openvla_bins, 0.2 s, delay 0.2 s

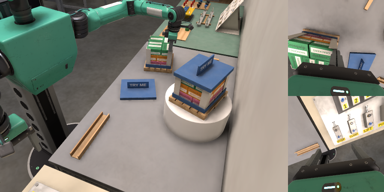R -324 168 542, 0 76 65, -57 54 -62, 103. L 153 -274 1239, -6 70 72, -15 70 -70, 2. Base. Camera 778, 0 -75 -66

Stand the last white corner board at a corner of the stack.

128 128 128 128 128 128 240 126 126 130 122 130 126 0 128 128 128
